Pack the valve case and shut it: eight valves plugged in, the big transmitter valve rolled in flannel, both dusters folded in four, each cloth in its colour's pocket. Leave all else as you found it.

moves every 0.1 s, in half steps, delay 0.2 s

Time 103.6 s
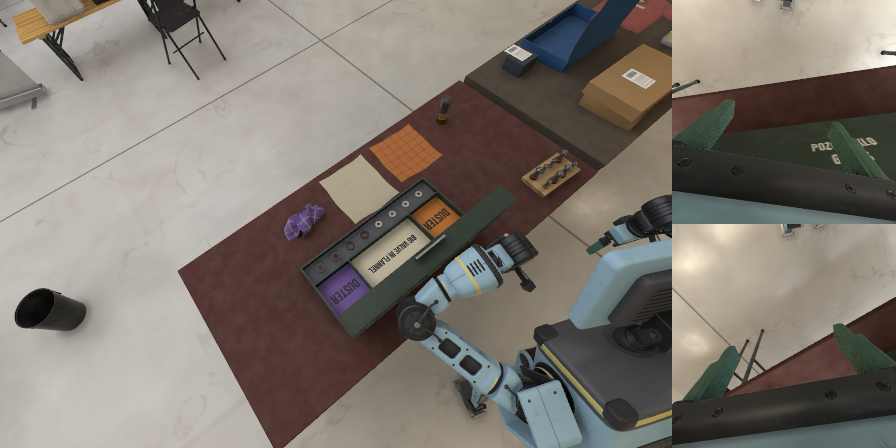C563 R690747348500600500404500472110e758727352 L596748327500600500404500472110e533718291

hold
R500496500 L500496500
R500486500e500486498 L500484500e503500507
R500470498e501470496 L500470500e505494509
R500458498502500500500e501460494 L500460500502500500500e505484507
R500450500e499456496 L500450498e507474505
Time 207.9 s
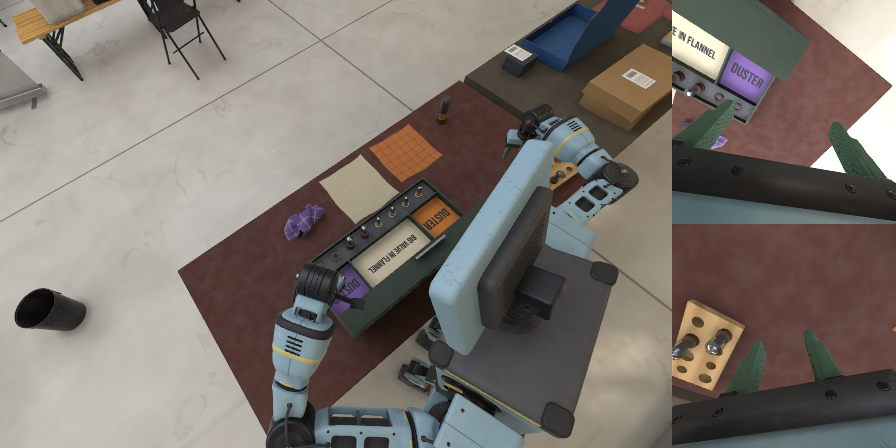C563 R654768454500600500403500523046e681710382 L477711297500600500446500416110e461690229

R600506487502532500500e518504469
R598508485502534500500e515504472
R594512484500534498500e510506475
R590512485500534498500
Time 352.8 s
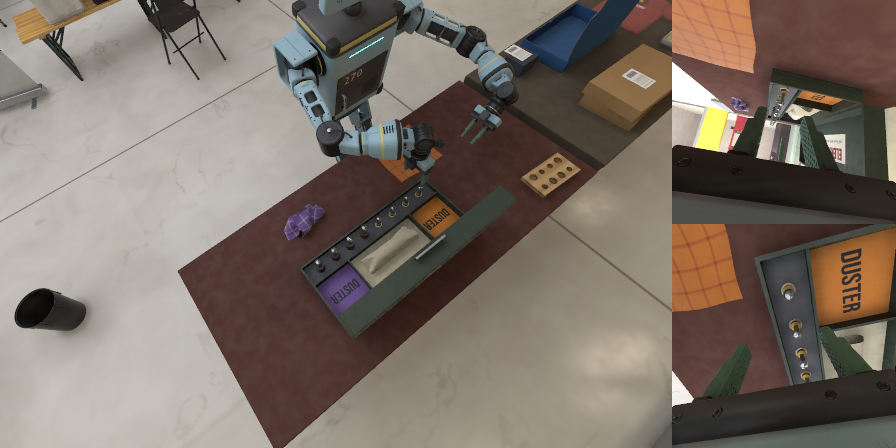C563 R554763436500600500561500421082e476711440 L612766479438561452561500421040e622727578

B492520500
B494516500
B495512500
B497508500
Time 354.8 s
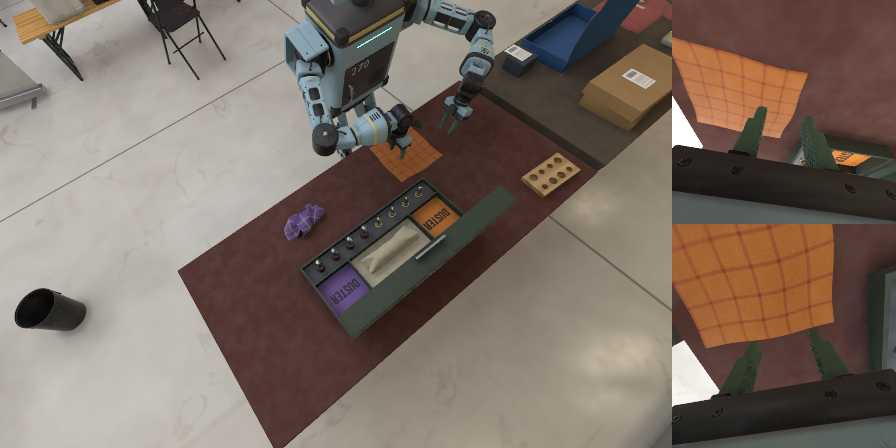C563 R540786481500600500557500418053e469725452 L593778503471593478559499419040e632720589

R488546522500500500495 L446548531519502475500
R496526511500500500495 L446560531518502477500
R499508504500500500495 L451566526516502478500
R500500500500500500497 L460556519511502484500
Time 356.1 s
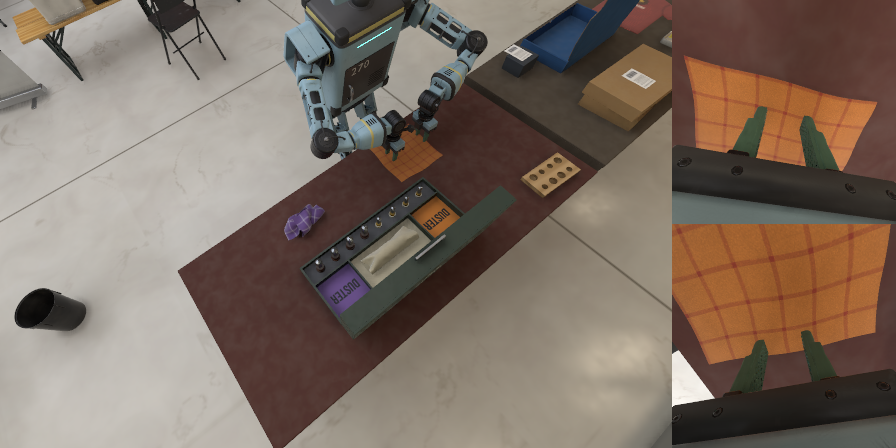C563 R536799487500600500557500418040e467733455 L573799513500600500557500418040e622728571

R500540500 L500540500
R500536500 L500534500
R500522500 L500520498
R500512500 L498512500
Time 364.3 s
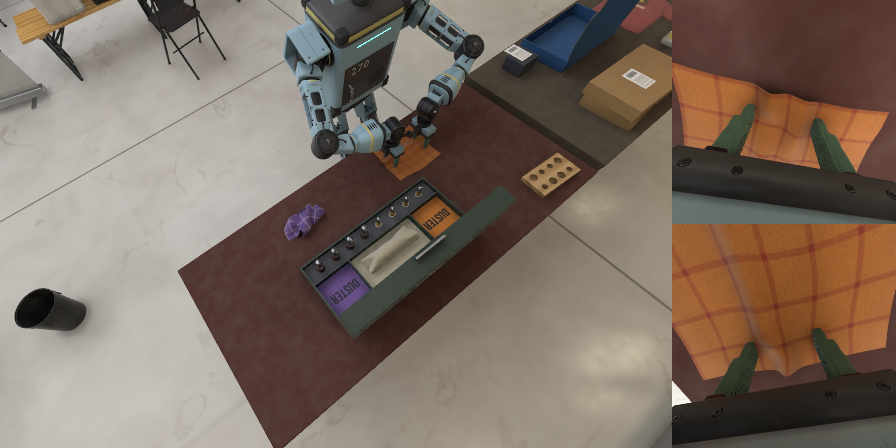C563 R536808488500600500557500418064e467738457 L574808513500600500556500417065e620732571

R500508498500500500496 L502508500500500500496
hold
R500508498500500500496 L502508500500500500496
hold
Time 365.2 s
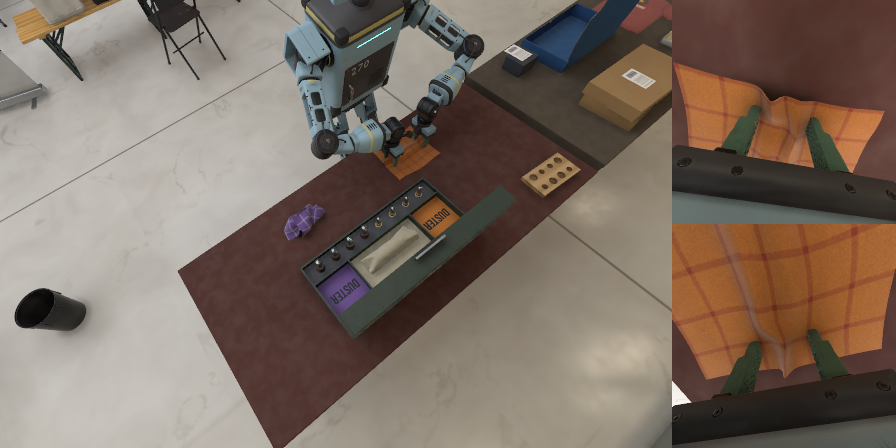C563 R536808487500600500557500418050e467738457 L573808513500600500556500417051e621732571

hold
R498508500500500500496 L502508500500500500495
hold
hold
hold
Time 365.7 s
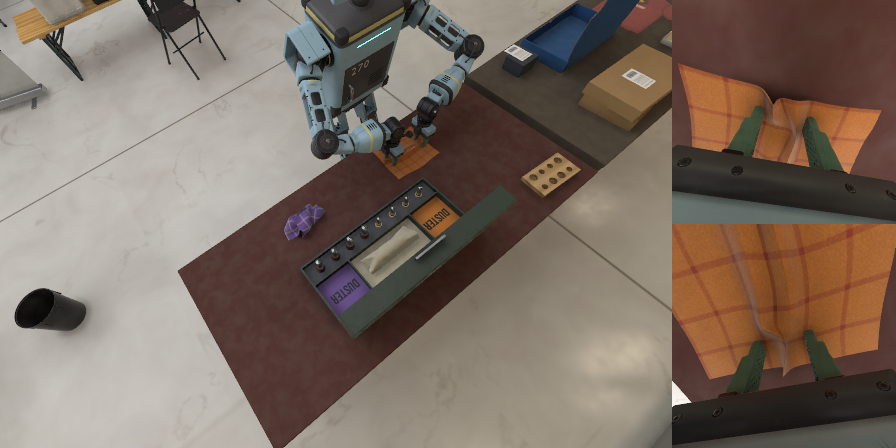C563 R536808488500600500557500418047e467738457 L574808513500600500556500417046e621732571

R500508498500500500496 L502508500502498500496
hold
R500508498500500500497 L502508502500500500497
L502508502500500500490
R498508500500500500497 L500508502502500500497
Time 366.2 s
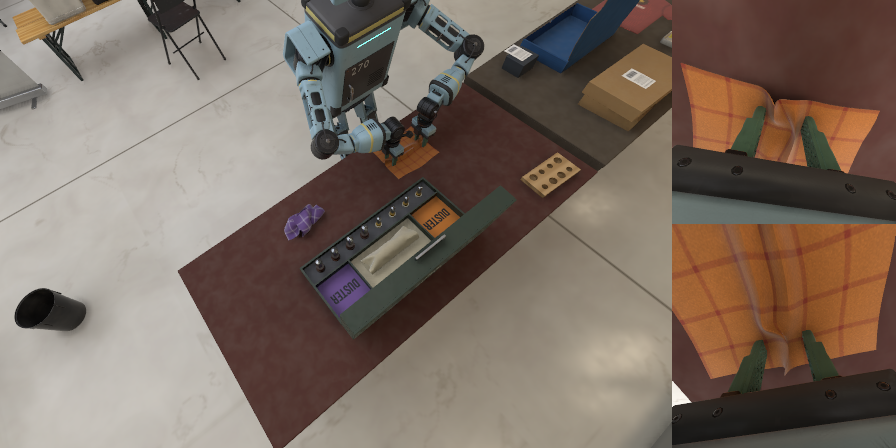C563 R536808488500600500557500418043e467738457 L574808513500600500557500418043e620732571

L502508500502500500505
L502508500500500500500
L502508500
R500508500500500500496 L502508500500500500497
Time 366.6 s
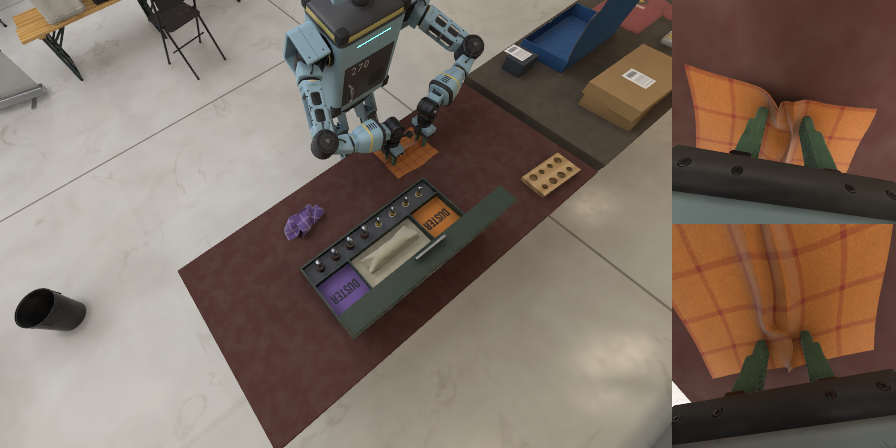C563 R536808488500600500557500418038e467738457 L573808513500600500557500418038e620732571

hold
L502508500500500500497
hold
R500508498500500500496 L502508502502500500497
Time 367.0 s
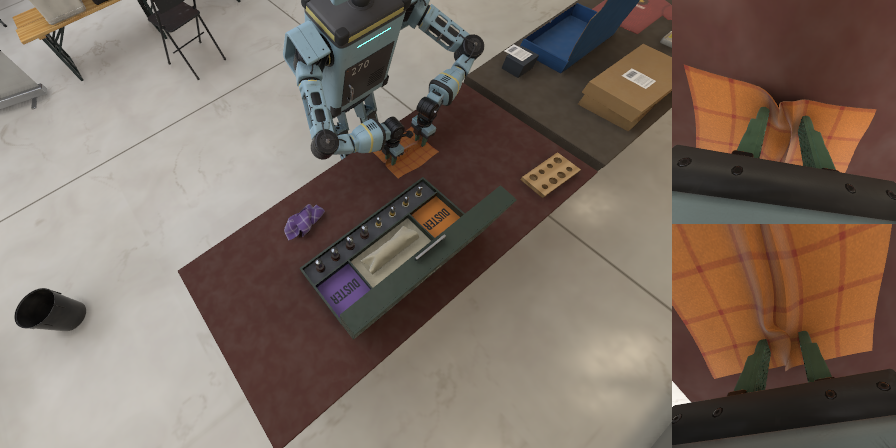C563 R536808488500600500557500418034e467738457 L573808513500600500556500417033e620732571

hold
R498508498500500500497
hold
R498508500500500500496 L502508500500500500495
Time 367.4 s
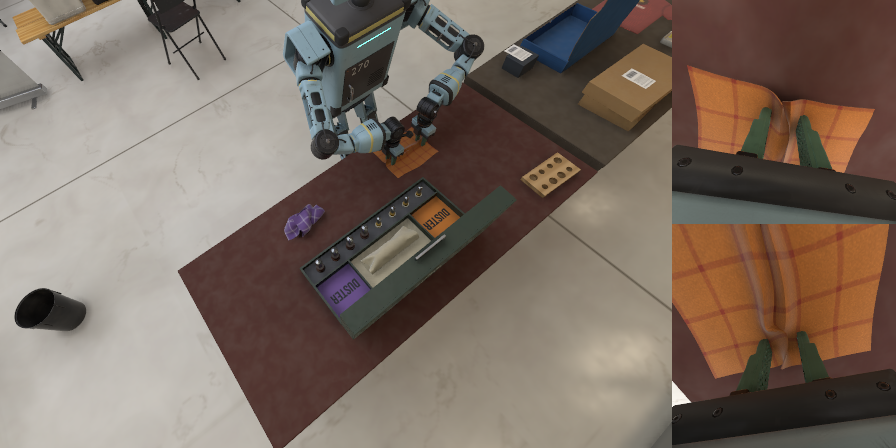C563 R536808488500600500557500418031e467738457 L573808513500600500556500417030e620732571

hold
hold
hold
R500508500500500502495 L500508500500500500495
hold
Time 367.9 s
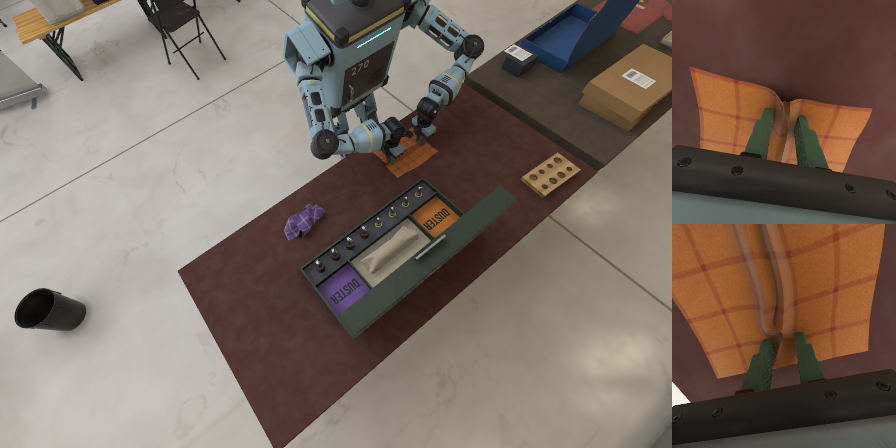C563 R536808487501600500557500418025e467738457 L573808513500600500556500417026e620732571

L500508500500500500497
hold
R498508500500500500495 L502508500500500500496
hold
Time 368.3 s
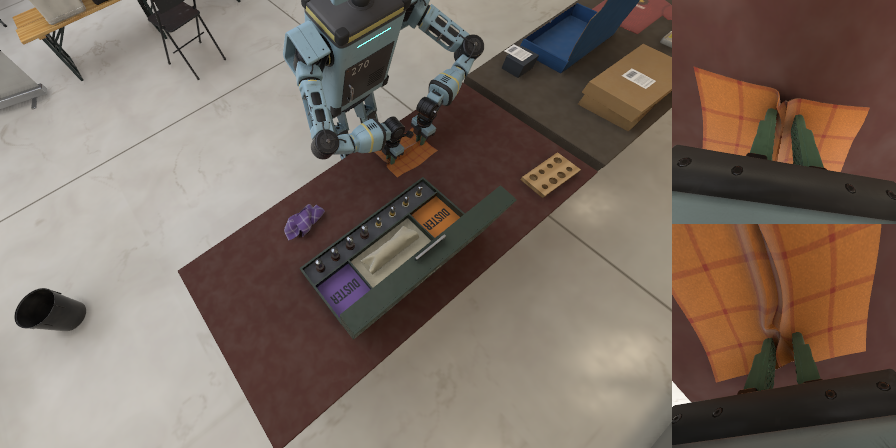C563 R536808487500600500557500418021e467738457 L573808513500600500556500417019e620732571

R498508500502500500497
hold
R498508500500500500496 L502508500500498500495
hold
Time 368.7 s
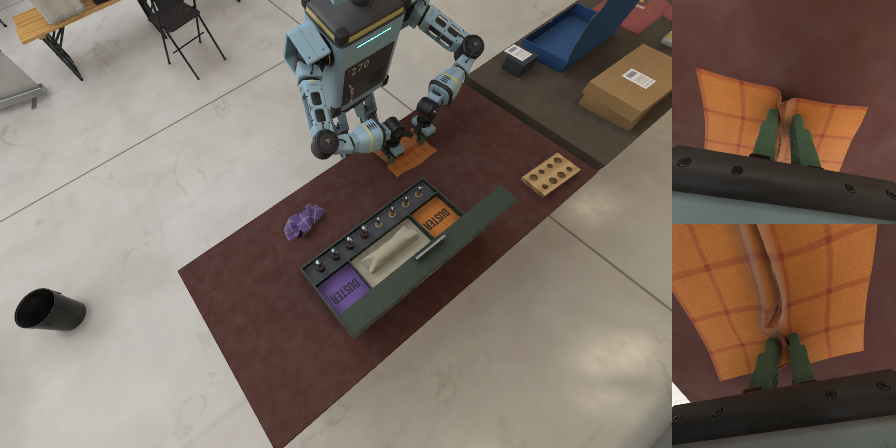C563 R536808487500600500557500418014e467738457 L573808513500600500556500417015e620732571

hold
hold
R498508500500500502497 L502508500500500500497
hold
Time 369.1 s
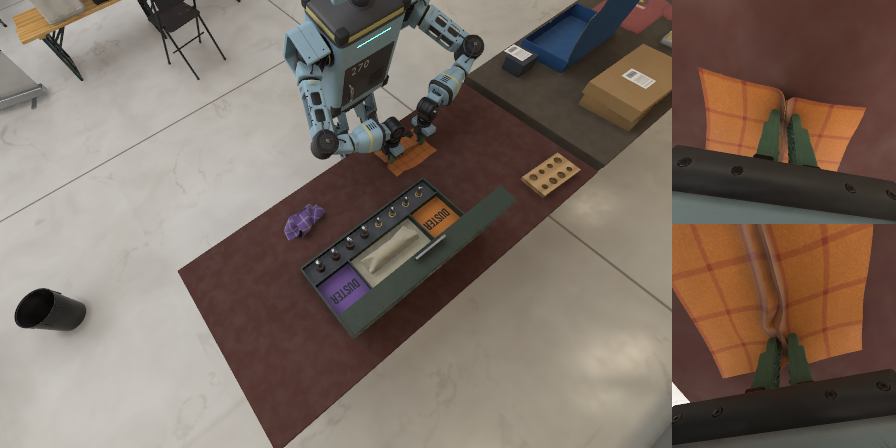C563 R536808487501600500557499418011e467738457 L573808513500600500557500418011e620732571

R498508500500500500497 L502506500500500500497
hold
hold
hold
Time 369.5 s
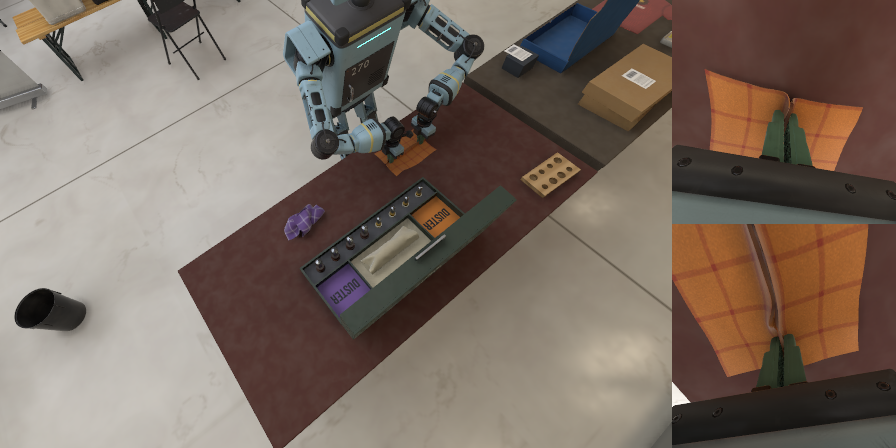C563 R536808487501600500557499418003e467738457 L573808513500600500557500418004e620732571

hold
L502506500502500500505
hold
L502506500500500500500
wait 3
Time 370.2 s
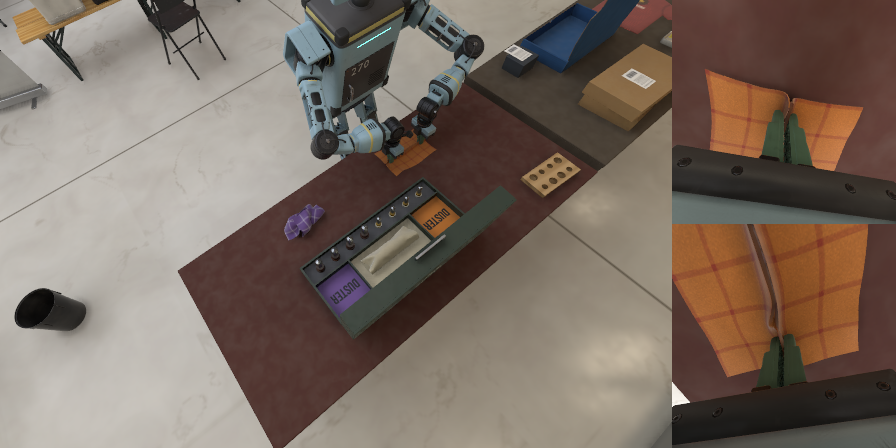C563 R536808487501600500557499418003e467738457 L573808513500600500557500418004e620732571

hold
R498498500 L502498500
R498488500 L502486500
R500470498 L502470500
R498458500 L502458500e509474497
R498456502 L502456500e509472495
R500456500 L500454500
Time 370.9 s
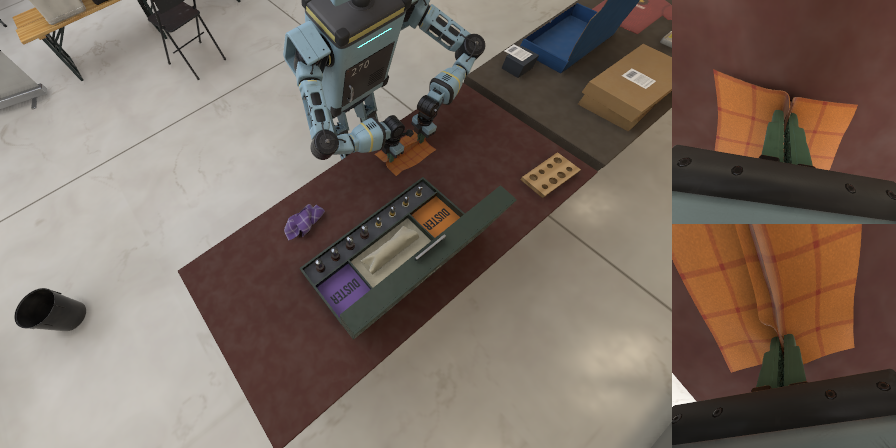C563 R536804487501600500557499418003e466736456 L574804513500600500557500418004e621731571

R503454496 L502454498
R505452493 L505450495
R508452487 L508452489
R511456482 L513458482
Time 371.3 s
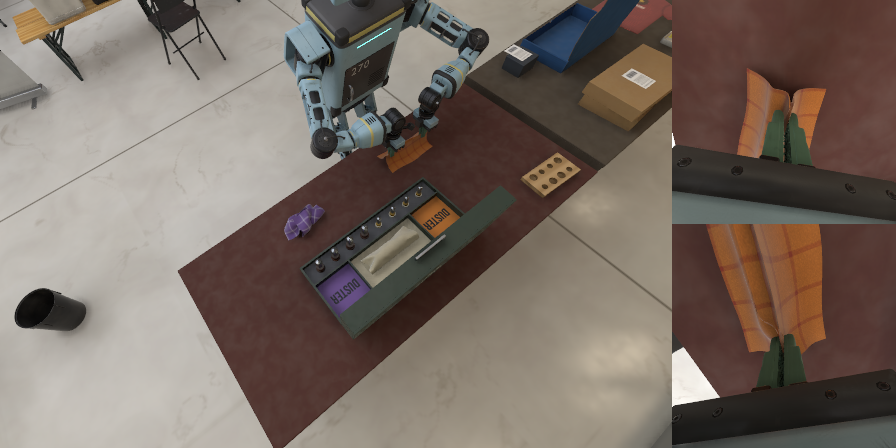C563 R536794487501600500557499418003e467732454 L574794513500600500557500418004e623725571

R519462475 L519464473
R522470469 L522470467
R525478464 L525476462
R525484462 L525484462
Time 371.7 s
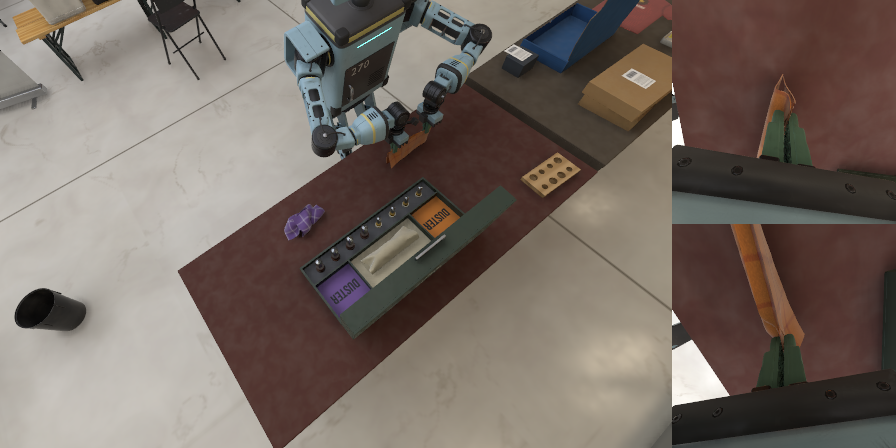C563 R539784483500600500557500418003e468727453 L577784509500600500557500418004e624720569

R522490465 L522490469
R517494474 L516494476
R508498487 L510498488
R503500496500500500500
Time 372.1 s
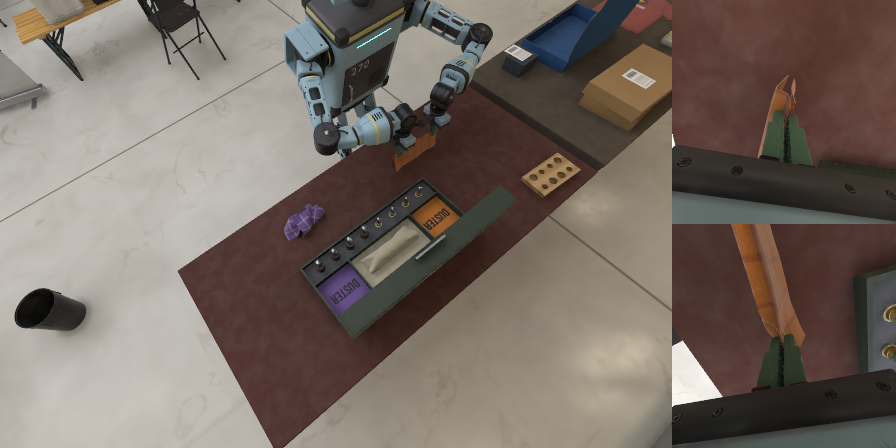C563 R545780475500600500557500418003e471724452 L582780501500600500557500418004e623717566

hold
hold
hold
hold
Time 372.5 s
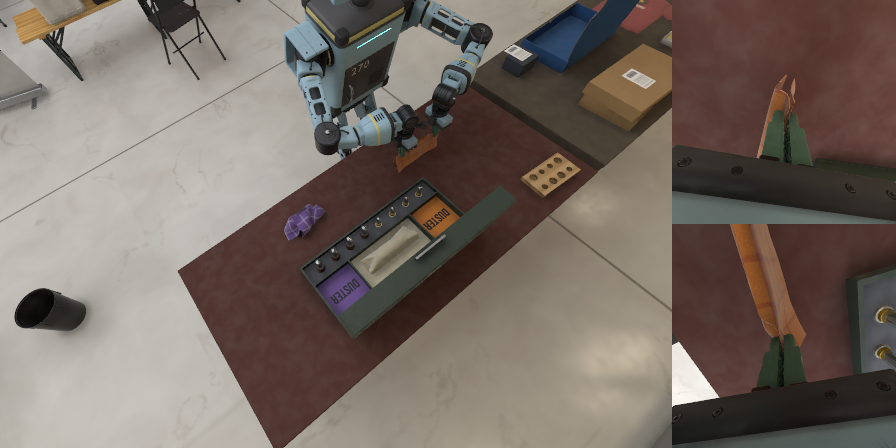C563 R545780474500600500557500418003e471724452 L583780500500600500557500418004e623717565

L500502502
hold
hold
hold
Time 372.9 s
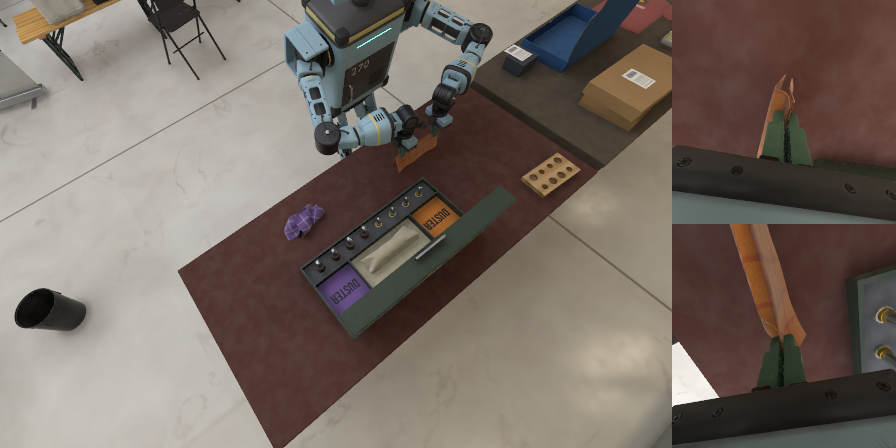C563 R545780474500600500557500418003e471724452 L583780500500600500557500418004e623717566

hold
hold
hold
hold
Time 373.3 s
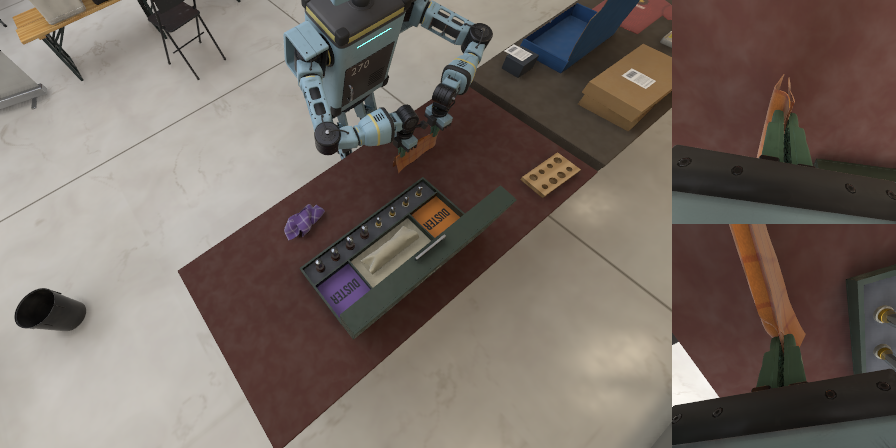C563 R545780474500600500557500418003e471724452 L583780500500600500557500418004e623718566

hold
hold
hold
hold
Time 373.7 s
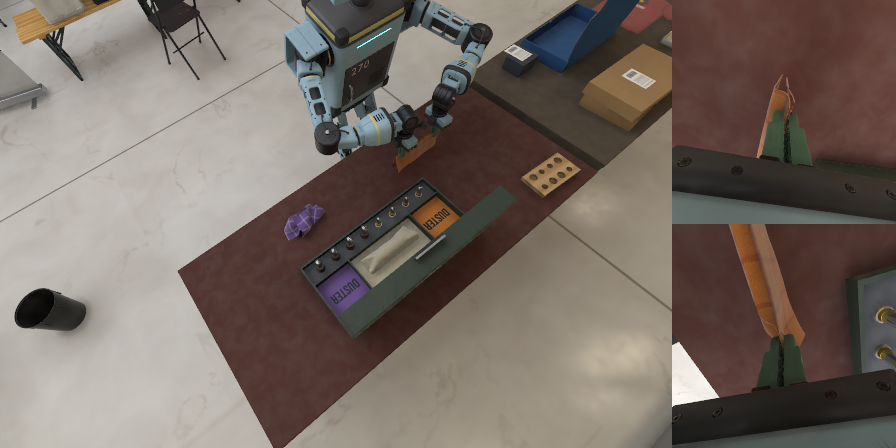C563 R545780474500600500557500418003e471724452 L583780500500600500557500418004e623718566

hold
hold
R500508498 L503508496
R503516496 L503516494
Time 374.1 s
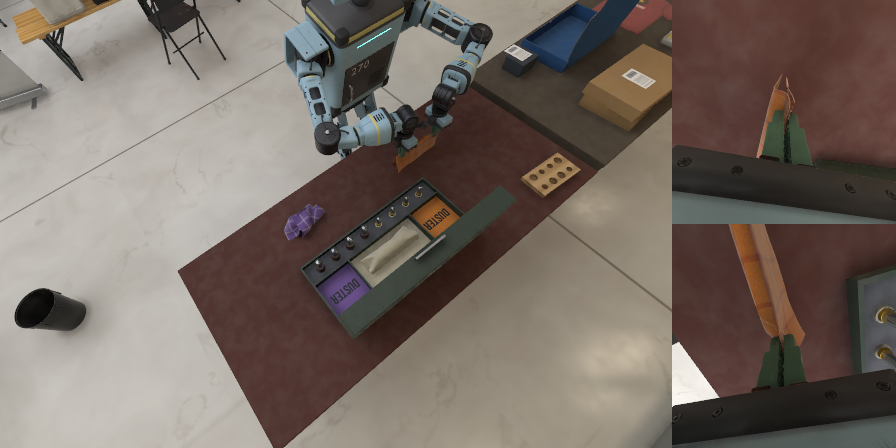C563 R545780474500600500557500418003e471724452 L583780500500600500557500418004e623718566

R500526498 L500528500
R497532504 L497532506e498510502
R492534513 L492534513e499510504
R486530520 L489530518
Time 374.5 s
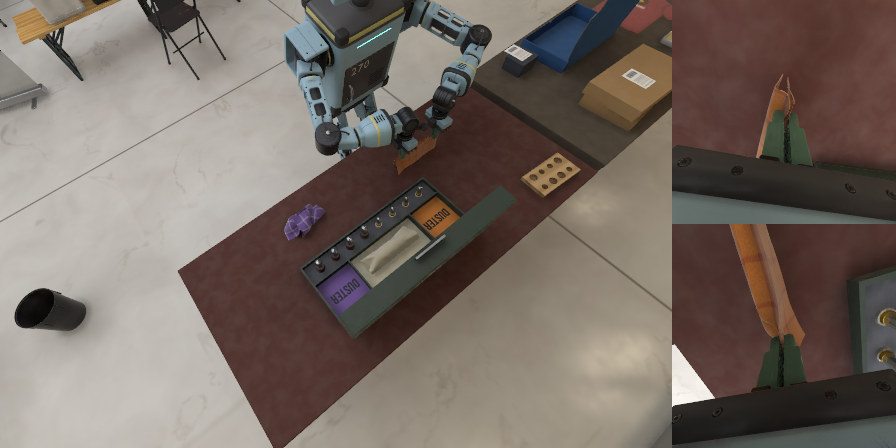C563 R546783474500600500557500418003e471725453 L583783500500600500557500418004e622719565

R482528523 L486528524
R484528524e491508503 L483526526
R484526524 L483526526
R484526524 L484526524
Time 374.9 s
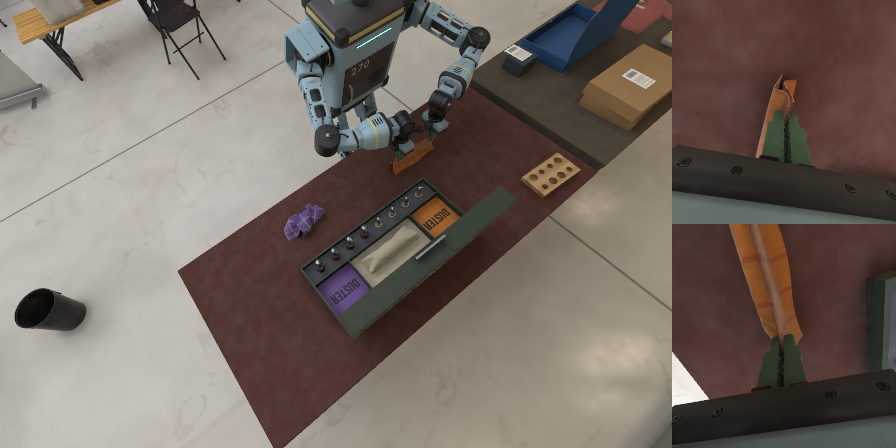C563 R543790477500600500557500418003e470729454 L581790503500600500557500418004e622722567

R483528526 L484528524
R483528526 L486528524
R484526524 L486526524
R482528523 L483526526
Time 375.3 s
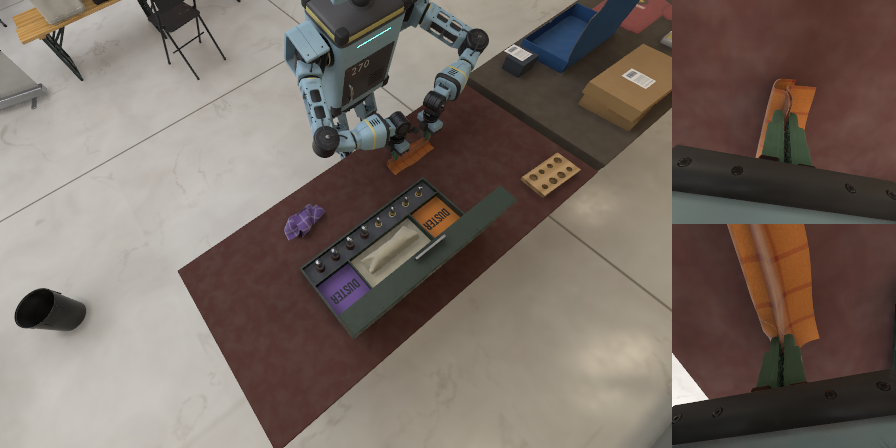C563 R540796483500600500557500418003e468731455 L577796508500600500557500418004e622725569

R482526523 L483526526
R481526525 L483526527
R481522527 L483524527
R481518527 L483520526
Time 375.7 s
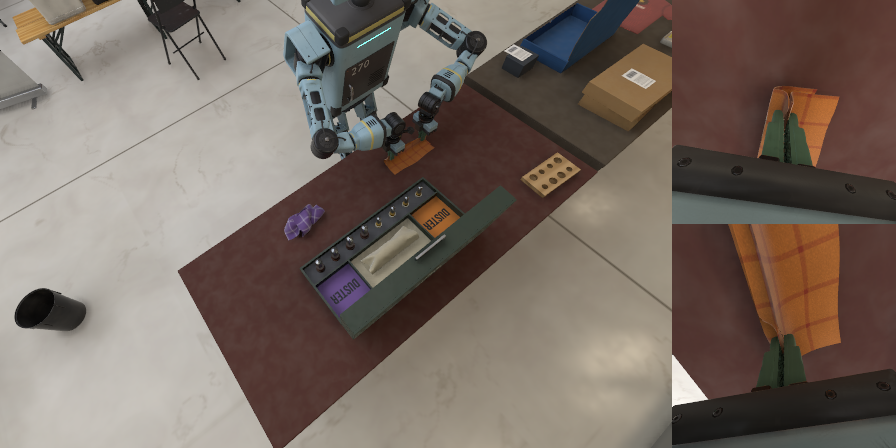C563 R535802488500600500557500418003e466736456 L573803515500600500557500418004e622730572

R484514522 L486514522
R489510516 L489508516
L494504509
R497502504 L499502504
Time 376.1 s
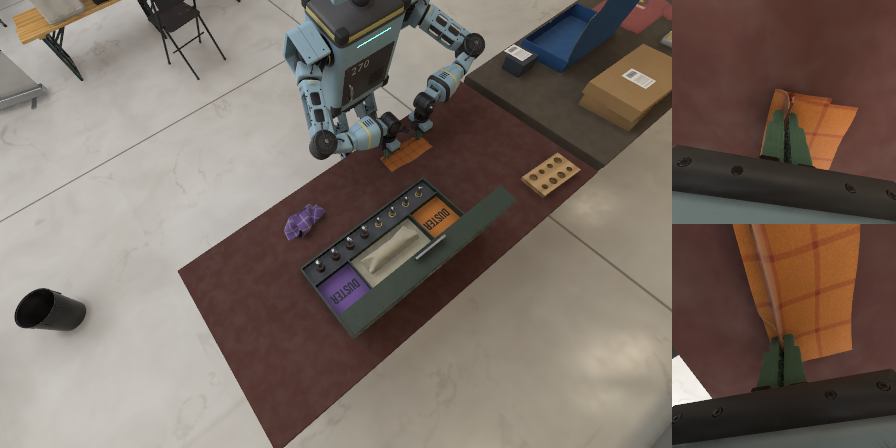C563 R532806493500600500557500418003e465738457 L570806519500600500557500418004e622732573

hold
L500500500
R500500500500500500514 L500500500500500500514
R498500502500500500506 L498500502500500500506
R495500503500500500511 L497500506500500500510
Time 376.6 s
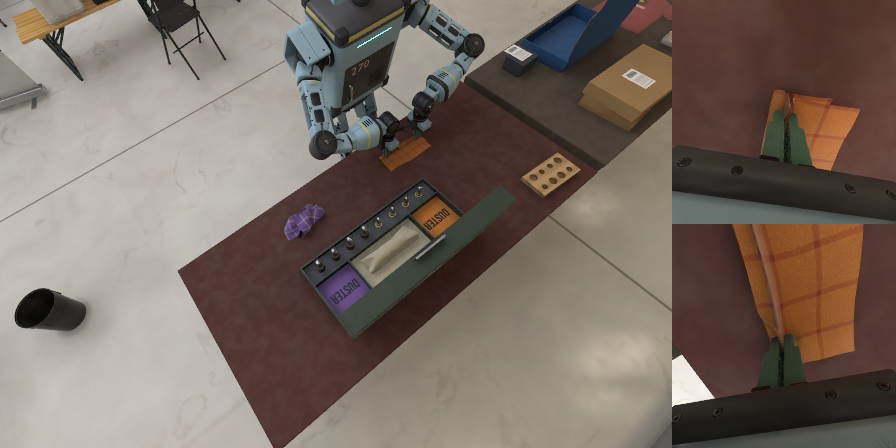C563 R531806495500600500557500418003e465739457 L569807520500600500557500418004e622733574

R495500505 L495500507
R495500507500500500512 L497500508500500500510
R497500508 L495500505
R497500506 L495500505
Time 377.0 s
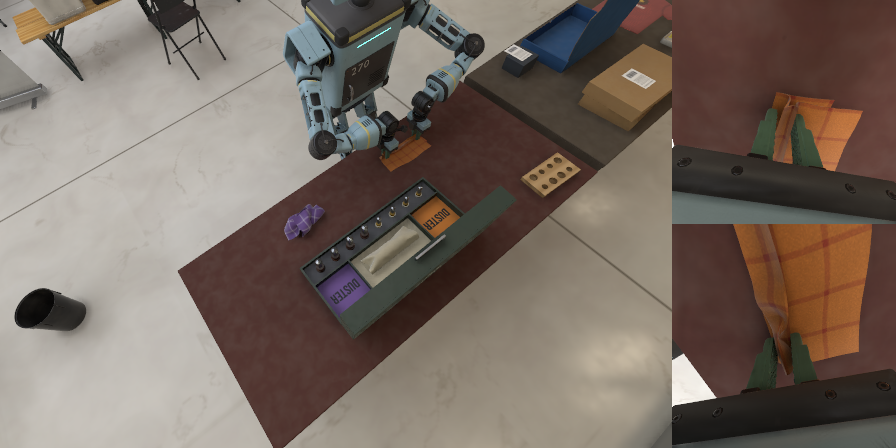C563 R530807495500600500557500418024e464739458 L568807522500600500557500418025e622733574

R494500509 L492498511
R489500514 L491498517
R489498518 L489498518
R489498518500500500504 L487500516500500500504
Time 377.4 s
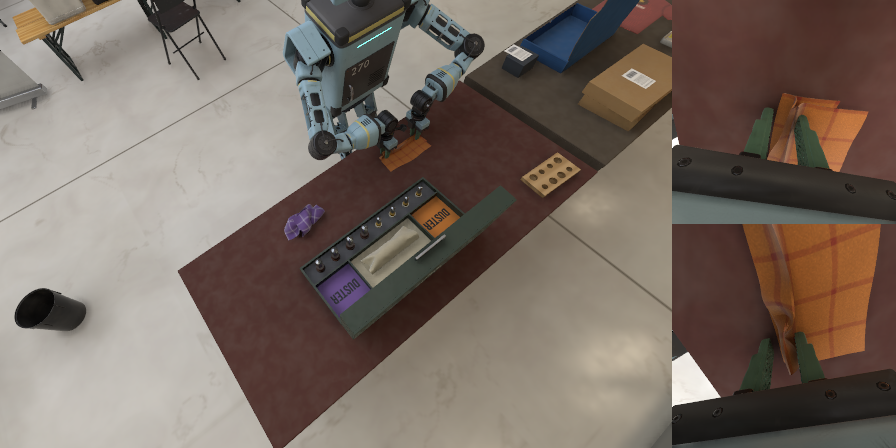C563 R529807497500600500557500418026e464739458 L567806523500600500557500418027e622733575

R489498516 L487498516e502498498
R487498516 L489498518
R486498520 L488496520
R486496524 L486496522
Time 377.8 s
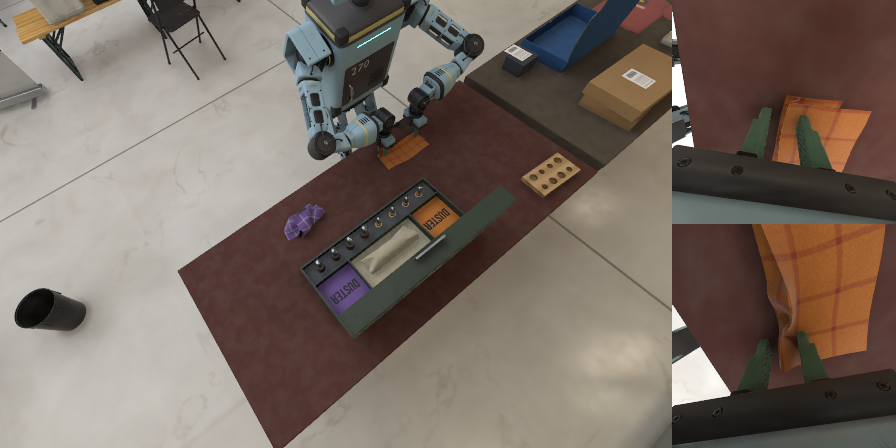C563 R527806501500600500557500418030e463741458 L564806527500600500557500418031e622734576

R484496524 L484496524
R484494522500500502505 L484494520500500500505
R492480509 L492480509
R502464498500500500509 L502464498500500500510
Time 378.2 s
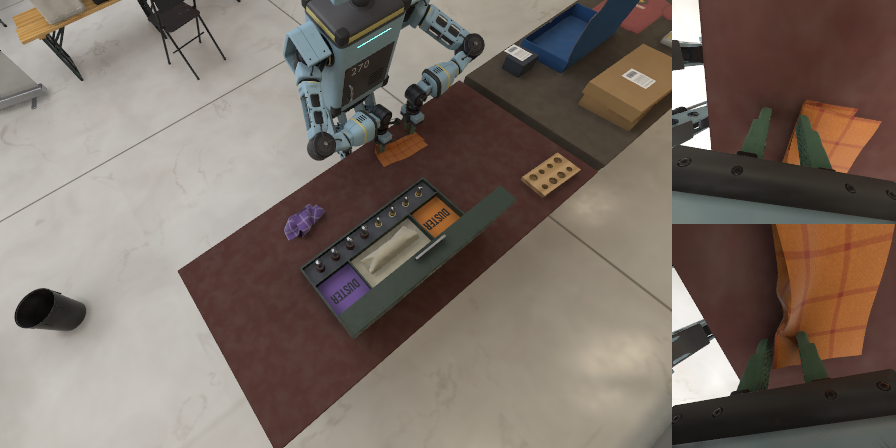C563 R524805505500600500557500418030e463742459 L562805531500600500557500418031e622734577

R508456491 L508456491
R508456489502500500505 L508456487502500500505
R516450478 L514452478
R524446470500500500505 L522446467500500500505
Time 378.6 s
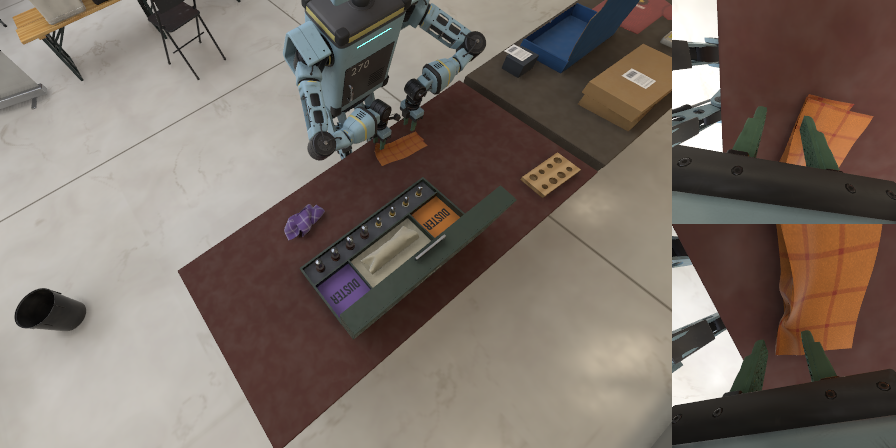C563 R524798506500600500557500418045e464738457 L562798531500600500557500418046e624730576

R527442462 L527444462
R525448464e511460484 L524448466
R516468478 L514466478
hold
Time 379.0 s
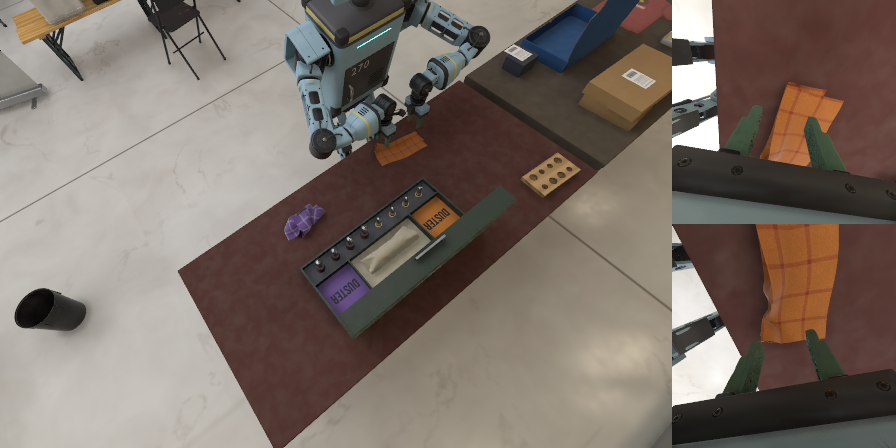C563 R528787500500600500557500418050e465733454 L566787526500600500557500418051e625725574

R500500500
hold
R500502500500500500503 L500502498500500500503
R501510496500502500500 L503510494
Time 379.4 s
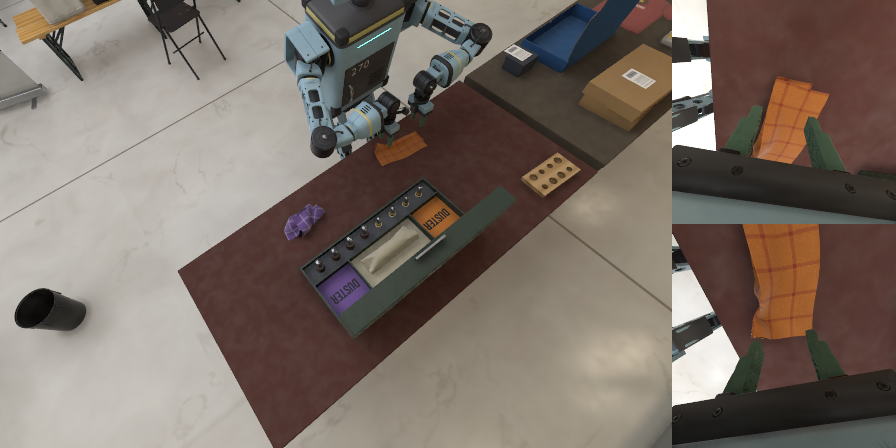C563 R530783497500600500557500418050e466729453 L568783523500600500557500418051e626722573

R501518494500504500494 L504520489500502500494
R502528490502508500500 L505530481502504500500
R504536489502510500500 L508538475502506500500e490508486
R504544487500512500500 L509542471500506500500
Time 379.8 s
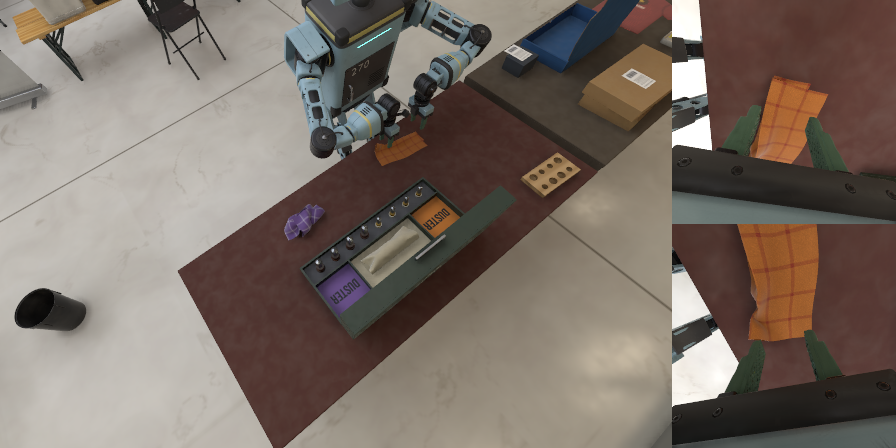C563 R530787496500600501554501416047e465731454 L568787520500600501555501417054e625724572

R504546487500512500497 L509542471500506500500
R504546487502512500507 L508542475500506500500
R504540489502510500500 L509540473500506502500
R504532490500508500500 L508534479500504500497
